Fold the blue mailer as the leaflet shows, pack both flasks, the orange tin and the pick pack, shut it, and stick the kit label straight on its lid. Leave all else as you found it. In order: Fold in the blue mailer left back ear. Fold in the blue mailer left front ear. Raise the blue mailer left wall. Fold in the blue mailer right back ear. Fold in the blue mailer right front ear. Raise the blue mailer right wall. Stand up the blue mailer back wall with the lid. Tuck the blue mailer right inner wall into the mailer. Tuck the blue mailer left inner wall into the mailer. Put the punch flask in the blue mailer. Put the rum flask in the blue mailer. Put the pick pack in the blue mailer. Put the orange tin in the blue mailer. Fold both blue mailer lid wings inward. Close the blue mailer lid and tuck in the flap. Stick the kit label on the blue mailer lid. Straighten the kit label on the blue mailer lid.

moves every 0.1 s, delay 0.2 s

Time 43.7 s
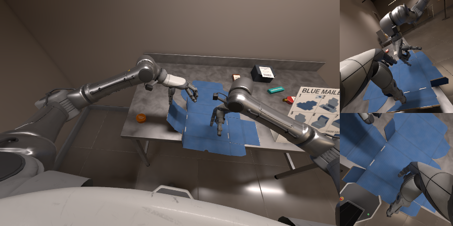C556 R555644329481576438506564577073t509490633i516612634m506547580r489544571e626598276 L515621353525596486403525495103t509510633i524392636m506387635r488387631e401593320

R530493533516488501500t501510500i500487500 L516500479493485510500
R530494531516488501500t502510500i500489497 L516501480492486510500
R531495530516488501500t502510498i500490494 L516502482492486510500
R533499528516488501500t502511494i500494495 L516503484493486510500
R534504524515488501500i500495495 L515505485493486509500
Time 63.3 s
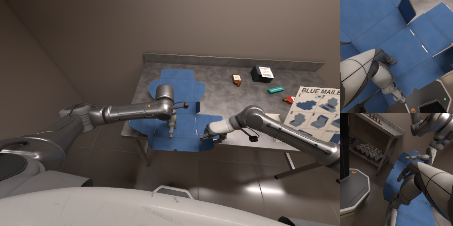C555 R550656315485598487401486505024t516526622i516585625m507547580r489544571e638593260 L504655331506579439493440421103t509510633i524391636m507388635r489387631e413606317

R499518500t499494501
R493508499 Lm500480497
R485500498 Lm500479496
R480494497t500501498i500498498
R480485498t500503499i500497499 Lm500479496r500499499
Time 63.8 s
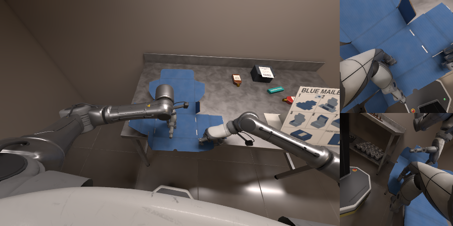C555 R549665315485598487401486505032t514518624i516585625m507547580r489544571e636598259 L504655331506579439493440421103t509510633i524391636m507388635r489387631e412606317

R481477499t500510498i501490498m500500497r500500498
R475474500t501519496i502482495m500500496r500500497
R468475501t501521495i503480494r500500497 Lm500479496
R462485501t501521494i503482493m500500497r500500497 Lr500500501
R460497502t499494502i499507504m500500502r500500503
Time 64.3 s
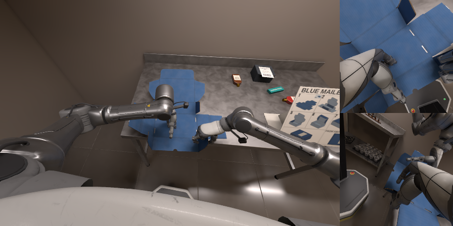C555 R538656315485598487401486505013t516529621i518570621m507547577r489544569e633599263 L504655331507579439493440421103t509510633i524391636m506388635r488386631e412606317

R463510501t498487504
R469518501t498489504i498510505
R478523500t499494502i499502501m500501503
R489520500t500499500i500498500 Lm499479496
R503505499t501504499i501496499m500500501
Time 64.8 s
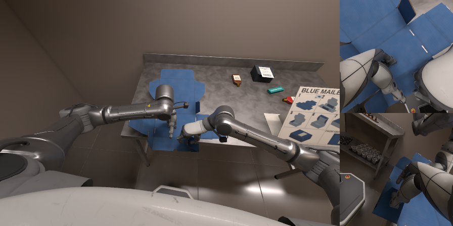C555 R520659315486598487401486505017t516527623i518573624m507547578r489544571e623607271 L504655331506579439493440421103t509510633i524391636m507388635r489387631e413606317

R516490497t501512496i501490496m500500498r500500498
R522482495t502520494i503483492m500500496r500500497
R524482495t502521493i504482491r500500497
R529487495t501518494i503485493m500500497r500500497
R535494494t499507499i501489496m500500497r500500497 L498510495r500501500
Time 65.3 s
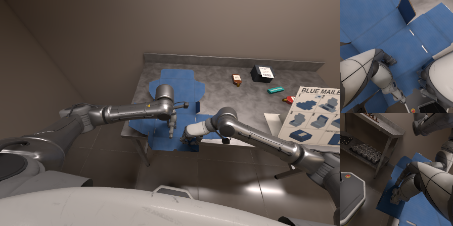C555 R525657314485598488401486505000t518540619i519562620m507547577r489544569e624606269 L504655331506579439493440421103t509510633i524390636m507388635r489386631e412606317

R528501495t499503501i500491499m500500497r500500497
R516507499t499503501m500500497r500501497
R508510501t499504500i501491499 Lm498480497
R506510502t499506498i500492498
R505510502t500507497i500493499 Lr500499500
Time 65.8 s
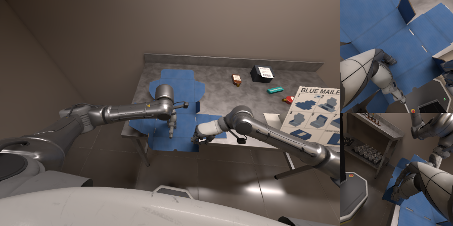C555 R536652313484598488401485505000t519543620i521559618m507547573r489544564e634599265 L504655332507579440492440420103t509510633i524390636m507387635r489387631e413606318

R504509502t500508497 Lm499480497
R501501506t500510497i501490497
R500494512t500511497i502489496
R499491521t500512496i502488495 L498509494m499479496
R499490529t501515494i502488494
